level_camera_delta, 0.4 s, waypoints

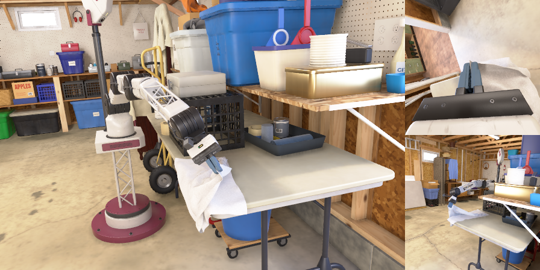R 25 384 959, 49 71 -51, -84 54 -5, 2. Camera 1270, -2 27 96, 100 6 0

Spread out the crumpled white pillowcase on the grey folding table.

R461472475493509505498
